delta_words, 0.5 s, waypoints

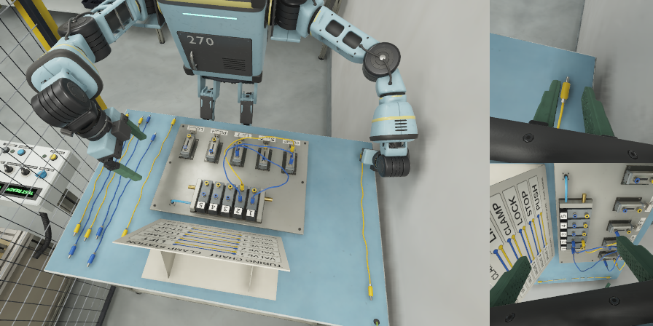R -258 574 364, 37 93 4, -9 -1 100, 110. L 476 848 556, 11 71 69, 99 0 -17, 29. Base. Camera 911, 1 86 51, 100 -1 0

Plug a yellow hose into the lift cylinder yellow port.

R right 0 L left 1 down 57 away 18 tipaway 0 B500500500
